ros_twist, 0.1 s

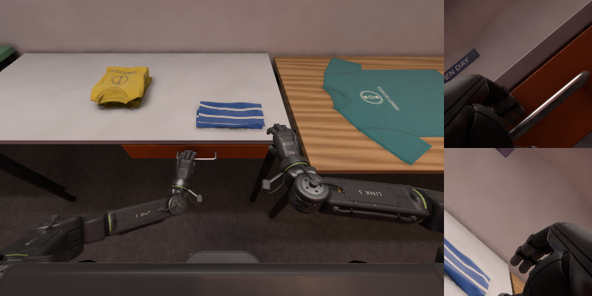R 452 -149 934, 70 8 -71, 71 8 70, 32, tips 13 17 104, 18 62 105, 4 62 105, -11 62 102, -24 63 92. L 504 118 738, 83 -13 -54, -53 9 -84, 34, tips 13 -16 104, 18 -63 105, 3 -62 105, -10 -63 102, -23 -65 92. Base. Head 0 54. Camera 125 0 1350, 58 0 -81, 0 -100 0

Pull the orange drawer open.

right_twist: {linear: {x: 0.000, y: 0.000, z: 0.000}, angular: {x: 0.00, y: 0.00, z: 0.00}}
right_gripper: {position: 0.032}
right_thumb: {thumb_x: 0.000, thumb_y: 0.000, thumb_z: 0.000}
right_index: {index_x: 0.000, index_y: 0.000, index_z: 0.000}
right_middle: {middle_x: 0.000, middle_y: 0.000, middle_z: 0.000}
right_ring: {ring_x: 0.000, ring_y: 0.000, ring_z: 0.000}
right_little: {little_x: 0.000, little_y: 0.000, little_z: 0.000}
left_twist: {linear: {x: 0.000, y: 0.000, z: 0.000}, angular: {x: 0.00, y: 0.00, z: 0.00}}
left_gripper: {position: 0.028}
left_thumb: {thumb_x: -0.001, thumb_y: -0.054, thumb_z: -0.001}
left_index: {index_x: 0.004, index_y: 0.049, index_z: 0.000}
left_middle: {middle_x: 0.000, middle_y: 0.053, middle_z: 0.000}
left_ring: {ring_x: 0.000, ring_y: 0.050, ring_z: 0.000}
left_little: {little_x: 0.000, little_y: 0.050, little_z: 0.000}
cmd_vel: {linear: {x: 0.000, y: 0.000}, angular: {z: 0.00}}
head: {pan: 0.00, tilt: 0.00}
